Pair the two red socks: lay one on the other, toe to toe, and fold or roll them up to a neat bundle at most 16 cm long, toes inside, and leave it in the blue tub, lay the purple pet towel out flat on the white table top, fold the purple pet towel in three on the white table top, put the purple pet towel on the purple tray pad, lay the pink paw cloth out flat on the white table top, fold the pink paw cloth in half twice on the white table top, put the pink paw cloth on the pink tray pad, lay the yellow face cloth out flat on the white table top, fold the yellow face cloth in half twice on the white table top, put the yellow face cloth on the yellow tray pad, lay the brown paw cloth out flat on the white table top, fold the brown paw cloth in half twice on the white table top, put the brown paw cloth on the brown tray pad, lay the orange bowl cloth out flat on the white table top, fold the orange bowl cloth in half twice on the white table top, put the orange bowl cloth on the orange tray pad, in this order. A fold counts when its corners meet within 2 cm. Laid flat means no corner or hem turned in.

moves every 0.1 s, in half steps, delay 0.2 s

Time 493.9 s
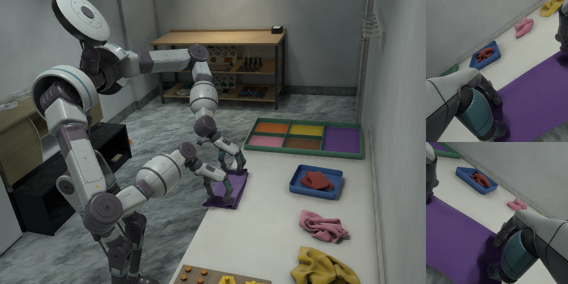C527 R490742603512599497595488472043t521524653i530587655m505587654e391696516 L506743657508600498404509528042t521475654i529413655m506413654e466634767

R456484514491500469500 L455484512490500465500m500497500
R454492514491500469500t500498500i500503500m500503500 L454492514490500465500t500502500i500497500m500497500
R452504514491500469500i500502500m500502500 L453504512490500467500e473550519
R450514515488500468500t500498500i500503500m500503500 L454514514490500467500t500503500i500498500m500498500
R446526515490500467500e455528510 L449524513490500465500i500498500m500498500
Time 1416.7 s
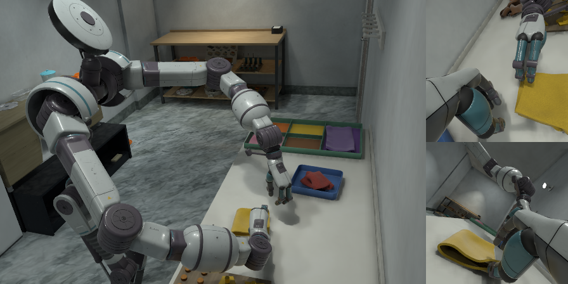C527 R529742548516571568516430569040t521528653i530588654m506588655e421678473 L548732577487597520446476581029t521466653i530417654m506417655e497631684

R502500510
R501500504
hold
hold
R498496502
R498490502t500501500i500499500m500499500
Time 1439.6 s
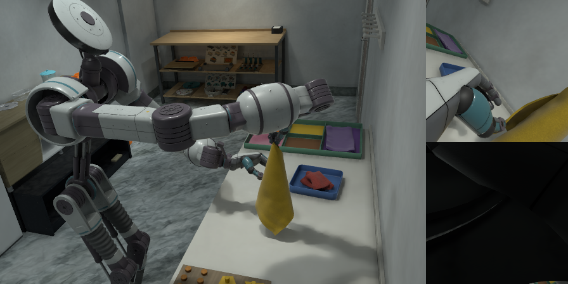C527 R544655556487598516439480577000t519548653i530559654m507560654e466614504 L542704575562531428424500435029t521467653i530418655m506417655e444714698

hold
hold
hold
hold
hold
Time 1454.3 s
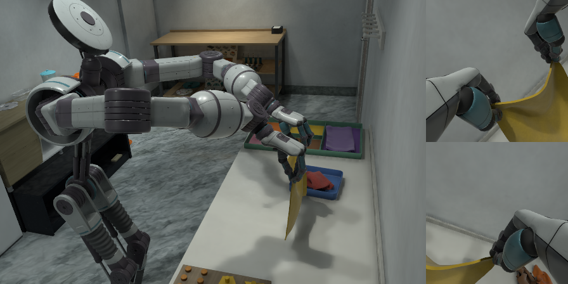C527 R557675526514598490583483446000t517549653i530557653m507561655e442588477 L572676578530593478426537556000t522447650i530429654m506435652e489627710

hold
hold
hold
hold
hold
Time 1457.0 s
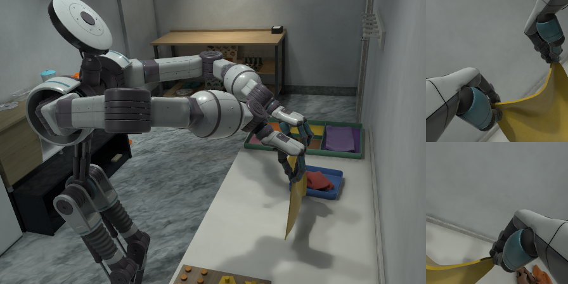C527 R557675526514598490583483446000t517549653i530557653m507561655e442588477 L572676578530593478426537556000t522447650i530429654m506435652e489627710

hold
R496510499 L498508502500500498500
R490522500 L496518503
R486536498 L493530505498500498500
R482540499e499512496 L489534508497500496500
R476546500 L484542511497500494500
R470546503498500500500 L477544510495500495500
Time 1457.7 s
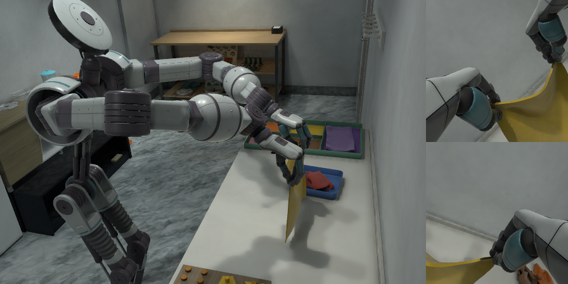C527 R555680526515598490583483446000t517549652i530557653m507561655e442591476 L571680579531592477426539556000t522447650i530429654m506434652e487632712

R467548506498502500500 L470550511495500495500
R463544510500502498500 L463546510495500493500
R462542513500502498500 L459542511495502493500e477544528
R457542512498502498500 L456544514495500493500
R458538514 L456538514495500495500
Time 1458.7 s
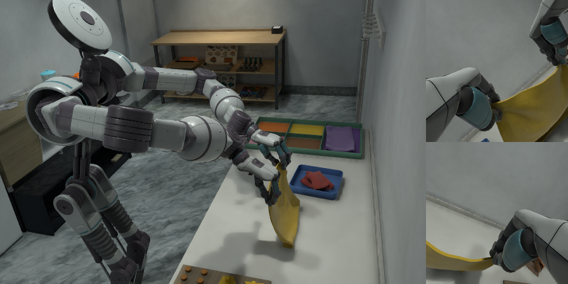C527 R535702531516598488580480443000t517549653i530557653m507561655e441601472 L553702585541586470431551552000t522447650i530429654m506435652e474656725

R453536512498502498500e504516501 L454536514495500495500
R455534512498504498500 L456536514495500495500
R456536514 L456538514497500494500
R454540514 L456540514497502494500
R455536512500502500500 L455538512495500495500
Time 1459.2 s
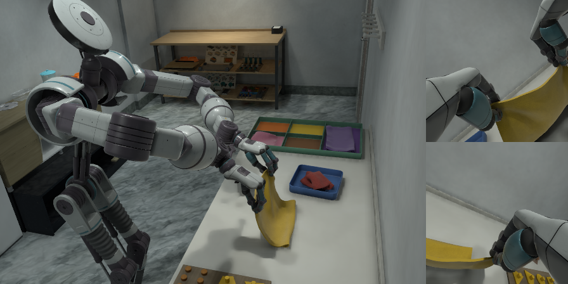C527 R524711534517598487578478442000t517549653i530557653m507561655e442606472 L541711589545583466434556550000t522447650i530429654m506435652e465666731

R455534512500504500500 L458536514495500495500e465532518
R455536512 L453538512497500494500
R456536514498502500500 L456538514497500494500
R456536514498502500500 L454538514495500495500
R456534514500502500500e512522510 L456534514
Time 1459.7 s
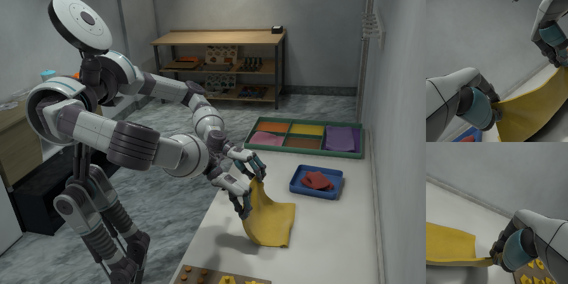C527 R512721537517598486577478440000t517549653i530557653m507561655e443613472 L529721592549579464437561548000t522447650i530429654m506435651e455675735

R453534512500504500500 L454534514497500496500
R453532512 L454534514497500494500e462522515
R456532514 L454534514497500494500
R454534514500502500500 L453534512497500494500
R452540515500504502500 L451540513495500497500
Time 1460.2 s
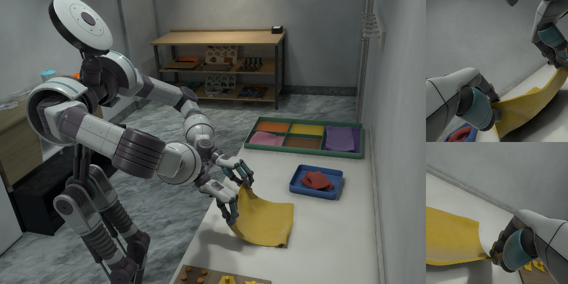C527 R500730541518597486576477439000t517549653i530557653m507561655e445619474 L517729596552576461440565546000t522447650i530429654m506435651e445682740

R456536514 L454534514495500497500e464520512
R458532514498502500500 L454534514497500496500
R455534512498502500500 L454536514497500496500
R453534512500502500500 L453538512497500496500
R453534512500502500500 L453534512497500494500
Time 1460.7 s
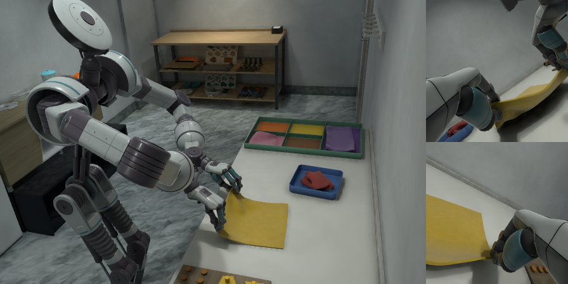C527 R488739545517597485574477437000t517549653i530557653m507561655e447629477 L505738599555573459442568544000t522447650i530429654m506435651e435688743

R454532514 L455530512497500494500e471512507
R460528513 L461526511497500496500
R467520510 L471520507
R477516506 L476518504
R487508504 L488508502
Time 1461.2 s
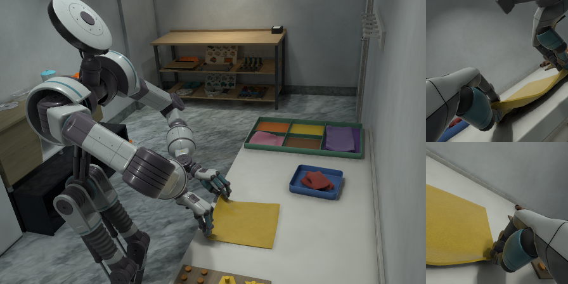C527 R476747548517597485574477436000t517549653i530557653m507561655e448638479 L494746602557570457444572542000t522447650i530429654m506435651e427692745

hold
L500500500
hold
hold
hold
R500500500500502500500
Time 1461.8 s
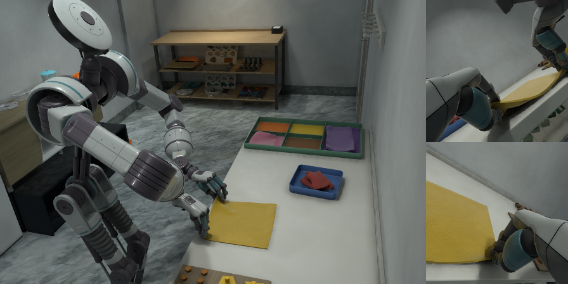C527 R474748549517597485574477436000t517549653i530557653m507561655e448639480 L491748603557570457444572542000t522447650i530429654m506435651e426692745

hold
L498500500
R494500501 L494500503
R488500502 L490502504
R486500502 L489502504
R490500502i498483492m500489494 L488500502t502478491i499519493
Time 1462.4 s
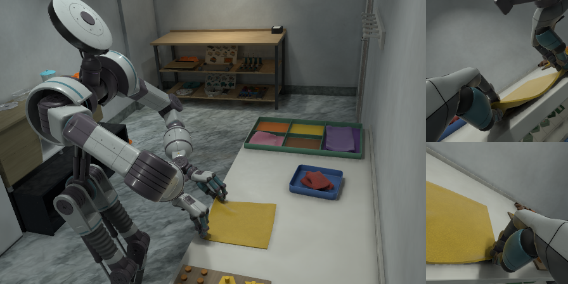C527 R473748549517597485573477436000t517549653i530557653m507561655e448640480 L490748603557570457444571542000t522447650i530429654m506435651e425692745

R498500498t506522492i499491496m500495496 L496498499t501486495i499514496m500501500
R504500497t505510497i500501499m500501498 L501496496t500501500i500504499m500495502
R505500495t504499500i499512502m501508499 L503492495t499512502i500495500m500489503
R505498495t505502501i500509502m500504500 L504492497t499509502i500499500m500493502
R503498493t506498501i499513500m500506500 L502492498t499512502i500494500m500493501
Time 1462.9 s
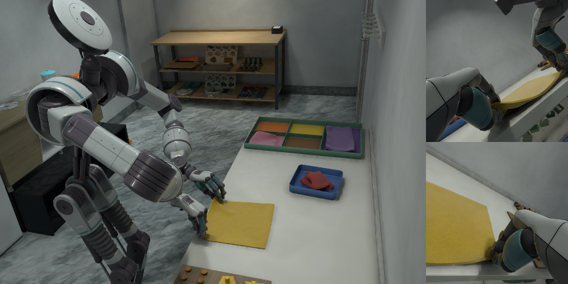C527 R472748548517597485573477436000t517548653i530560654m506565654e448640480 L489747603557570457444572542001t522451651i530429654m506430653e425692745

Rt505499501i500508499 L498494498498502500500t500505501i500497500m500498500
R495498497t503495500i500510498m500505500 L494496499500504500500t500506500i500494500m500495500
R492498499500502500500t501498500i500502500m500501500 L492496501500504500500t500501500i500498500m500498500
R488498500t499496500i500501501m500503500 L488496502500504500500t500504500i500496500m500496500
R486498500500504500500t498497500m500503500 L484498503500506500500t500502500i500498500
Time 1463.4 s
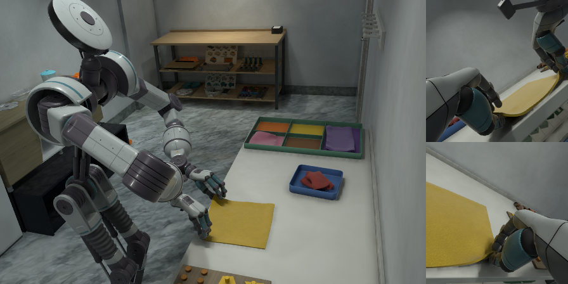C527 R472748547517597485573477435009t523545654i530576654m506572654e447639479 L488745602556570456445572543020t521462653i530422654m506422654e425691746

R484498501t498494500i500503500m500506500 L482498503500508500500t500505500i500495500m500495500
R482500501500504500500t499499500i500499500m500501500 L482500503500508500500t500502500i500498500m500498500
R482500501500504500500t500496500i500503500m500503500 L482502503500508502500t500504500i500496500m500496500
R486500500500504500500t500499500i500501500m500501500 L484502503500510502500t501502500i500498500m500498500
R490498500500504500500t500495500i500505500m500505500 L488504502500510502500t501505500i500495500m500495500e508486509
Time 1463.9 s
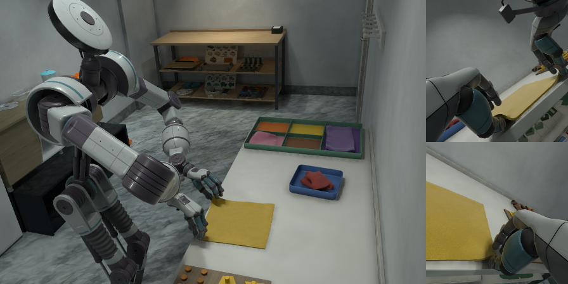C527 R468748548516597484571477433015t521540654i530575655m506576654e447641479 L484745603553570453448571547028t521466653i530418654m506418654e424689749

R492496499500504500500t500499500i500501500m500501500 L488506502502508502500t500502500i500498500m500498500
R490490502t500497500i500503500m500503500 L479502506t500505500i500496500m500496500
R490478504500502500500t500499500i500501500m500501500 L467496510500502500500t500503500i500498500m500498500
R489466504t500496500i500504500m500504500 L461492511t500505500i500495500m500495500
R490460504t500493500i500507500m500507500 L467488510t500507500i500493500m500493500
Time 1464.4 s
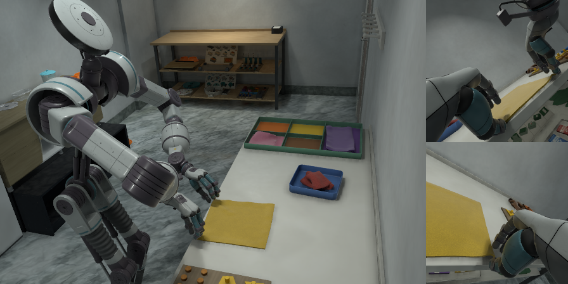C527 R465745548516597484569477431023t521536654i530580655m506580654e446642478 L478746604550571451450570550039t521471653i530413654m506413654e423686752

R494474501t500490500i500510500m500510500 L481492505t500507500i500493500m500493500
R498494500t500489500i500511500m500511500
Rt500490500i500509500m500509500
hold
hold
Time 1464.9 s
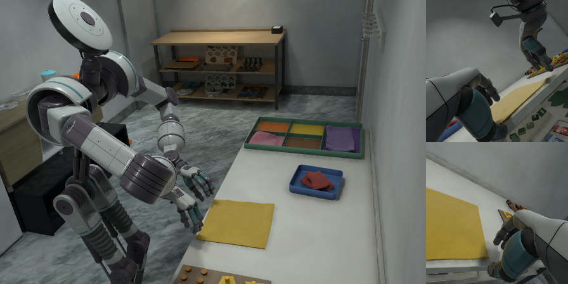C527 R463740548516597484569478431048t521524654i530593655m506593654e446639477 L474744605550571450450570550053t521479653i530405654m506405654e421685753

hold
R499488494
R500474486500502502500
R502458477502506502500i500501500 L500500500
R501448473502508502500
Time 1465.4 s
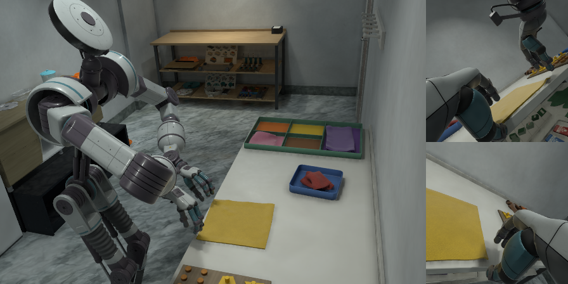C527 R463737547515597484569478431054t521521654i530595655m506595654e445637476 L474744605550571450450571550054t521479653i530405654m506405654e421685753

R501440471502508502500m500501500
R499436470503508504500
R501438469503508504500e463444464
R501444471503506504500t500499500
R502454475500504502500
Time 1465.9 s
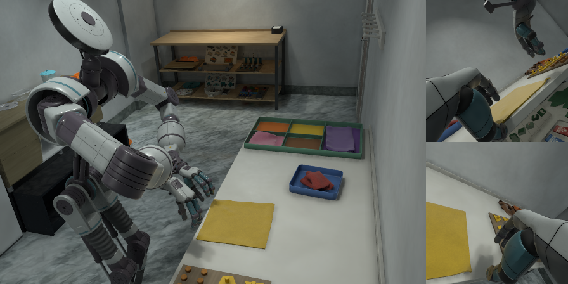C527 R463722540512598486564481425055t521520654i530596655m506596654e436625466 L474744605550571450450571550054t521479653i530405654m506405654e421685753

R501468482500504502500
R500482490
R502494498
hold
hold
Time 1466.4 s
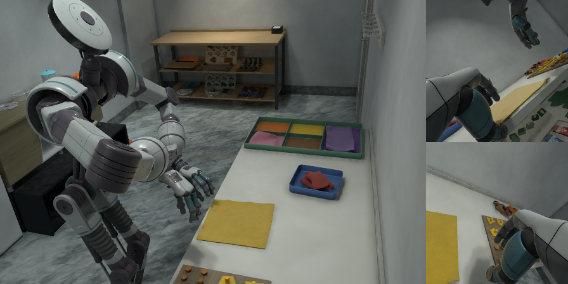C527 R463715536511598486562483423056t521520654i530596655m506596654e431619462 L474744605550571450450571550054t521479653i530405654m506405654e421685753

hold
R498502500
R497506505504502501500
R496510511508504501500
R493516516513504502500
R490522522519506503500
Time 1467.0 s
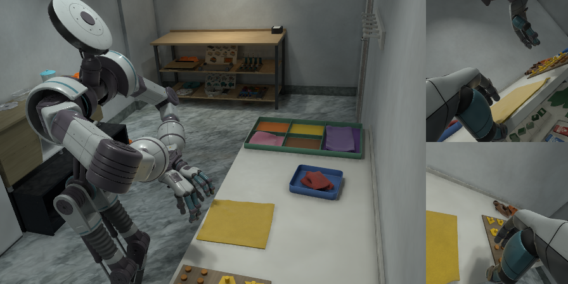C527 R463716536510599488561484423056t521520654i530596655m506596654e431620462 L474744605550571450450571550054t521479653i530405654m506405654e421685753

R485528529523510504500e488518492
R482530534527512505500
R479532540531514505500e486524490
R476536547536516506500
R473536553540520507500
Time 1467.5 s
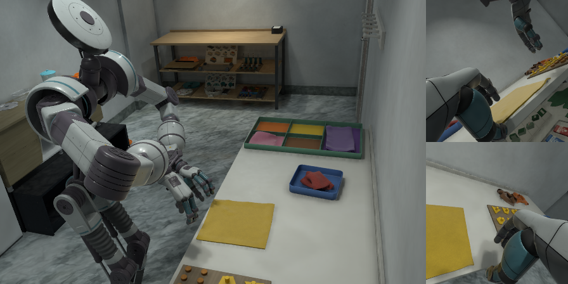C527 R460722544507600506555502416056t521520654i530596655m506596654e428625460 L474744605550571450450571550054t521479653i530405654m506405654e421684753

R474532557544524509500e471534485
R470530560547526512500
R469526564549530514500
R467522569551536515500e462540482
R468514571554540517500
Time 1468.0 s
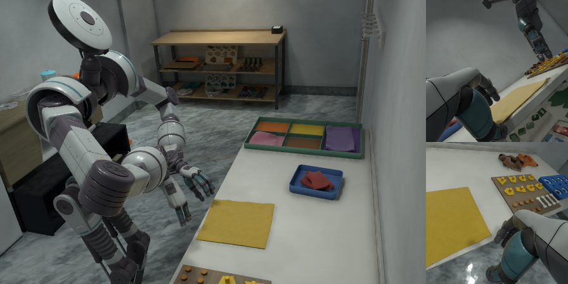C527 R453730559504593538538533414056t521520654i530596655m506596654e423633458 L474744605550571450450571550054t521479653i530405654m506405654e421684753

R470508572556542519500
R472500570557546523500
R478492569557548526500
R485484564558552528500
R490478559558556530500
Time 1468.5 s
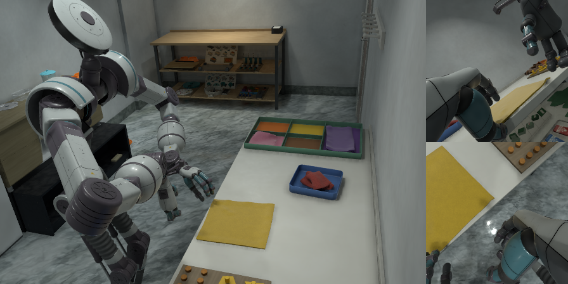C527 R445732581514563576494577437056t521520654i530596655m506596654e411647453 L474744605550571450450570550054t521479653i530405654m506405654e421684753

R496472549558558532500
R503468540559558534500
R509464531560558538500
R516460520560558540500
R522458510558558541500
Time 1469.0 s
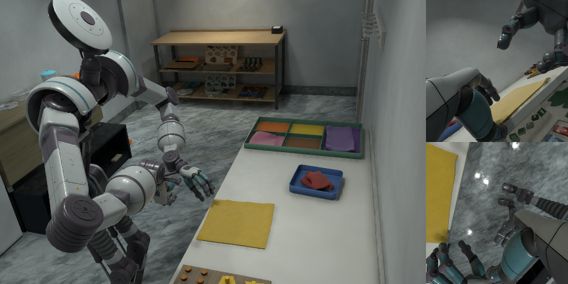C527 R445724596544529585450587496056t521520654i530596655m506596654e396656450 L474744605550571450450570550054t521479653i530405654m506405654e421684753

R526460499558558543500
R529464491559558545500
R529470481559556547500
R526476475559554547500
R525484471557552547500
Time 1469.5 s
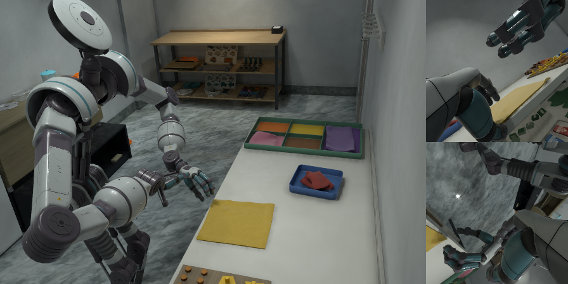C527 R453713595576515563439547564056t521520654i530596655m506596654e380661447 L474744605550571450450570550054t521479653i530405654m506405654e421684753

R523492470557548547500
R521500468557546547500e469508499
R518506466555546547500
R516514463555544547500
R513518459552542544500
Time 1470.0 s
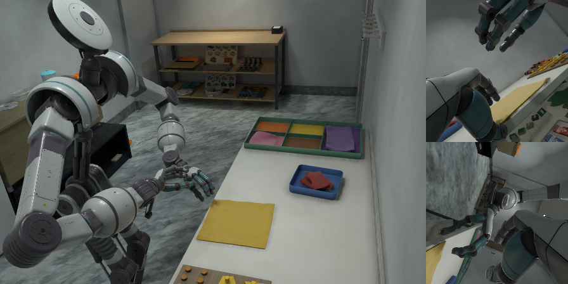C527 R460712586589528535469483593056t521520654i530596655m506596654e369664447 L474744605550571450450570550054t521479653i530405654m506405654e421685753

R511524457550540540500
R508526454547540538500e465516506
R506530452545540535500
R502532453542538531500
R500530453539536528500
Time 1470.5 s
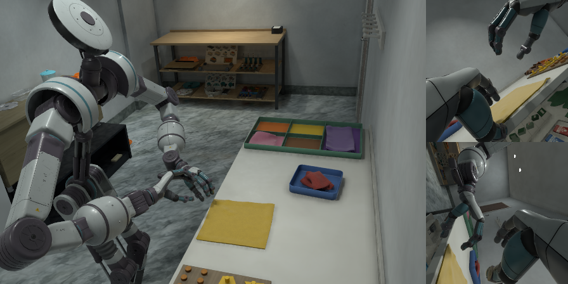C527 R463718574584551521518439577056t521520654i530596655m506596654e360667447 L474744605550571450450570550054t521479653i530405654m506405654e421685753

R498530454537534524500
R496530456532534523500
R497530458528530519500e475512506
R495526462525528516500
R492526467521524515500
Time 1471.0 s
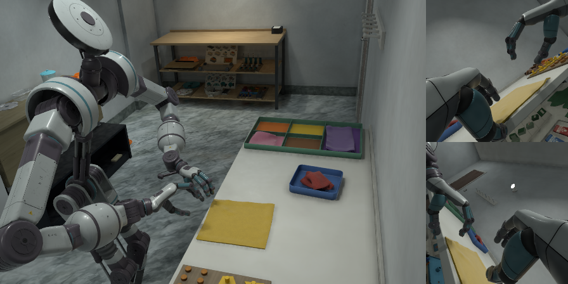C527 R462727562575564516553427543056t521520654i530596655m506596654e354669448 L474744605550571450450570550054t521479653i530405654m506405654e421685753

R493520471518522511500
R494518475514518510500
R496514478511514506500
R497510484507510505500
R496508490505508503500
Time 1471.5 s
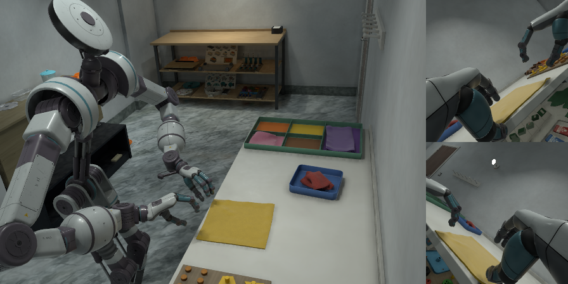C527 R460733554570570514567429519056t521520654i530596655m506596654e351670449 L474744605550571450450571550054t521479653i530405654m506405654e421685753

hold
hold
hold
R502508500 L500504500
R502516500 L500506500t500501500
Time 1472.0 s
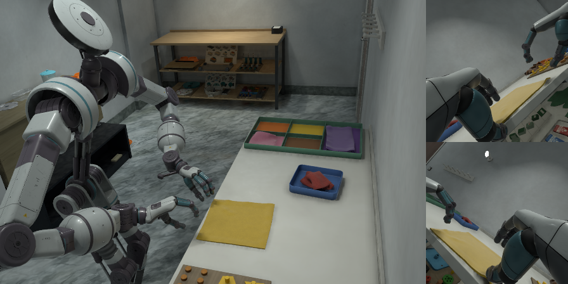C527 R460734552569571513569429513056t521520654i530596655m506596654e350670449 L474744605550571450450571550054t521479653i530405654m506405654e421685753

R504526499 L502510500500498500500
R504532497 L502512500i500499500m500499500
R506540497 L502514498500498500500
R506540497 L502514498500498500500
R506540497 L500514498500496500500
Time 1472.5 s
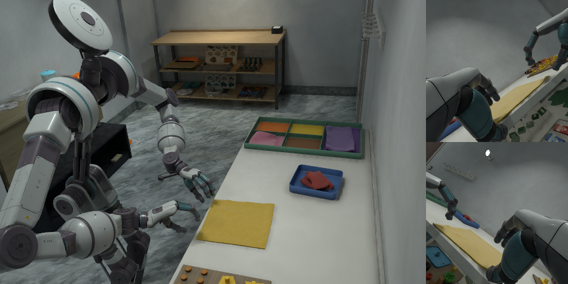C527 R461741552570571513569429513056t521520654i530596655m506596654e350674451 L474747605551571451450571550055t521479653i530404654m506404654e420686752

R504536497 L500512500t500501500
R504530499 L502510500e503504495
R504524499 L504510499
R510526496 L508518497
R513530496 L513528496
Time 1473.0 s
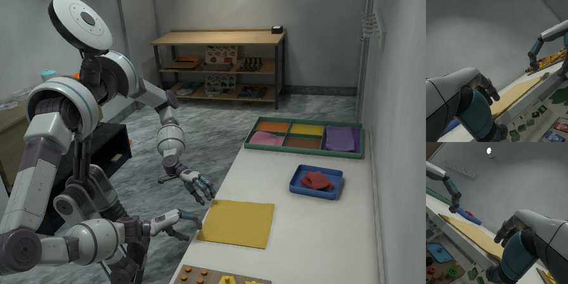C527 R462750551570571513569429513056t521520654i530596655m506596654e351679453 L475750605551571452449571549056t521480653i530404654m506404654e420688751

R513528496 L513530496500498500500
R510524496 L510526498
R506520499 L504518499
R500516500 L502514502
R498508500 L500508500
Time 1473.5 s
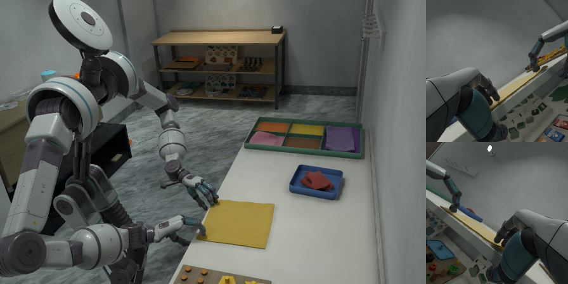C527 R465756550570571513569429513056t521520654i530596655m506596654e352683456 L477756604552571452448571548056t521480653i530404654m506404654e420692748

R500506500 L498506500
R500506500 L500506500
hold
R498504502 L498504500
R496504503 Lm500502500
